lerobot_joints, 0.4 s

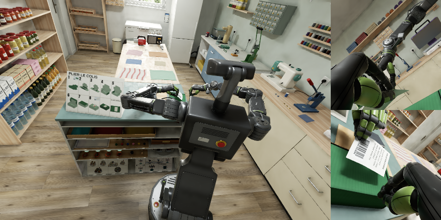R joints 92 15 -106 71 134 -27 -45, 564 101 987, 9 30 -95, 25 92 31, 0, tips 13 49 121, 21 49 125, 2 49 125, -12 51 122, -28 87 110. L joints 45 65 -57 87 -9 58 73, 480 215 1022, 26 -78 -57, -8 57 -82, 0, tips 14 -33 126, 19 -43 118, 5 -46 118, -10 -41 66, -21 -39 60. Torso joints 445. Base. Camera -583 192 1701, 77 7 -63, 19 -97 12
{"right_j1.pos": 92.1, "right_j2.pos": 14.6, "right_j3.pos": -105.9, "right_j4.pos": 70.6, "right_j5.pos": 133.7, "right_j6.pos": -27.4, "right_j7.pos": -45.1, "right_grip.pos": 0, "right_thumb_x.pos": 12.6, "right_thumb_y.pos": 48.9, "right_thumb_z.pos": 121.1, "right_index_x.pos": 21.3, "right_index_y.pos": 48.9, "right_index_z.pos": 124.9, "right_middle_x.pos": 2.4, "right_middle_y.pos": 49.3, "right_middle_z.pos": 124.6, "right_ring_x.pos": -12.2, "right_ring_y.pos": 50.5, "right_ring_z.pos": 121.7, "right_little_x.pos": -27.8, "right_little_y.pos": 87.2, "right_little_z.pos": 109.8, "left_j1.pos": 45.1, "left_j2.pos": 65.1, "left_j3.pos": -56.9, "left_j4.pos": 87.1, "left_j5.pos": -8.8, "left_j6.pos": 58.1, "left_j7.pos": 72.7, "left_grip.pos": 0, "left_thumb_x.pos": 14.4, "left_thumb_y.pos": -32.7, "left_thumb_z.pos": 125.8, "left_index_x.pos": 19.0, "left_index_y.pos": -43.4, "left_index_z.pos": 118.5, "left_middle_x.pos": 5.4, "left_middle_y.pos": -45.5, "left_middle_z.pos": 117.7, "left_ring_x.pos": -9.5, "left_ring_y.pos": -40.7, "left_ring_z.pos": 65.7, "left_little_x.pos": -21.4, "left_little_y.pos": -39.1, "left_little_z.pos": 59.9, "t1.pos": 444.9, "forward.pos": 0.0, "left.pos": 0.0, "turn_left.pos": 0.0}

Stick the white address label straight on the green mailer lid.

{"right_j1.pos": 91.9, "right_j2.pos": 12.3, "right_j3.pos": -106.5, "right_j4.pos": 69.8, "right_j5.pos": 132.8, "right_j6.pos": -26.0, "right_j7.pos": -43.4, "right_grip.pos": 0, "right_thumb_x.pos": 19.4, "right_thumb_y.pos": 71.5, "right_thumb_z.pos": 107.9, "right_index_x.pos": 19.1, "right_index_y.pos": 32.3, "right_index_z.pos": 116.4, "right_middle_x.pos": 4.4, "right_middle_y.pos": 41.4, "right_middle_z.pos": 119.8, "right_ring_x.pos": -12.3, "right_ring_y.pos": 50.7, "right_ring_z.pos": 121.8, "right_little_x.pos": -27.8, "right_little_y.pos": 88.8, "right_little_z.pos": 109.7, "left_j1.pos": 38.5, "left_j2.pos": 62.4, "left_j3.pos": -54.0, "left_j4.pos": 85.2, "left_j5.pos": -4.1, "left_j6.pos": 58.9, "left_j7.pos": 62.3, "left_grip.pos": 0, "left_thumb_x.pos": 14.9, "left_thumb_y.pos": -36.2, "left_thumb_z.pos": 125.1, "left_index_x.pos": 19.2, "left_index_y.pos": -41.4, "left_index_z.pos": 117.3, "left_middle_x.pos": 5.3, "left_middle_y.pos": -44.6, "left_middle_z.pos": 117.2, "left_ring_x.pos": -9.6, "left_ring_y.pos": -40.7, "left_ring_z.pos": 65.8, "left_little_x.pos": -21.3, "left_little_y.pos": -39.1, "left_little_z.pos": 60.0, "t1.pos": 444.9, "forward.pos": 0.0, "left.pos": 0.0, "turn_left.pos": 0.0}
